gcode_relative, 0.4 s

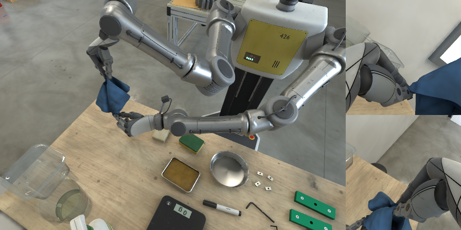R 598 -469 311, 19 19 -96, 9 -98 -17, 0, tips 17 43 136, 18 56 136, 7 49 67, -11 46 60. L 646 -427 163, -14 -97 -22, -98 17 -13, 0, tips 18 -46 135, 18 -57 136, 7 -48 68, -11 -47 60. Camera 948 -49 759, -54 -26 -80, -44 90 1

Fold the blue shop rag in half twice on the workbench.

T1 G91 G1 X1.7 Y-3.8 Z-1.4 A0.1 B-0.4 C2.5 S0.0
T2 G91 G1 X1.1 Y0.5 Z1.8
